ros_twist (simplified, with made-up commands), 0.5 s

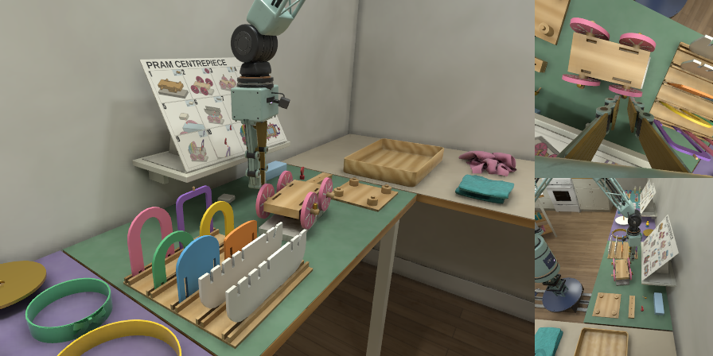R 871 24 134, -2 0 -100, -27 96 0, 21. Base. Camera 302 731 462, 57 -75 -34, -80 -61 0

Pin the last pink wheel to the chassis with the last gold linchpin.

twist: {linear: {x: 0.012, y: -0.050, z: 0.122}, angular: {x: 0.06, y: -0.08, z: 0.20}}
gripper: {position: 0.052}
cmd_vel: {linear: {x: 0.000, y: 0.000}, angular: {z: 0.000}}
